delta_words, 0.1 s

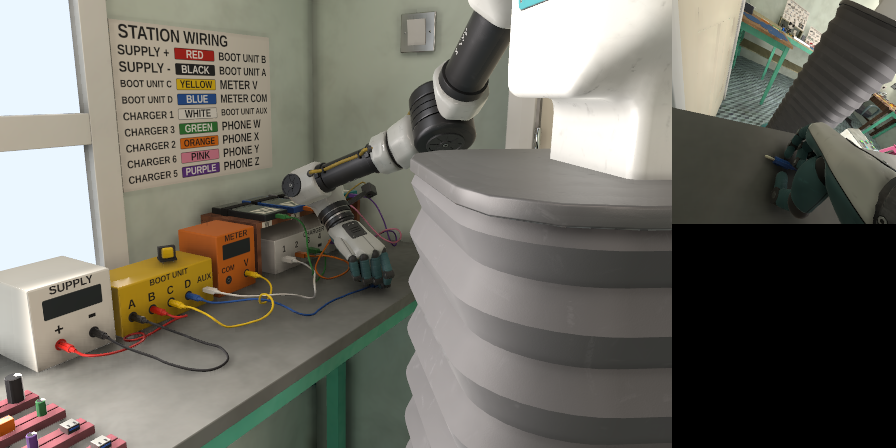R 74 364 1012, 19 98 -1, 53 -11 -84, 11, tips 17 28 105, 17 66 108, 7 43 74, -10 40 66, -22 40 59. Base. Camera 361, 0 23 97, 100 0 0

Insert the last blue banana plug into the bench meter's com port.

R right 1 down 3 near 1 open 1t500499501m500500500r500500499l500500499 B500500500
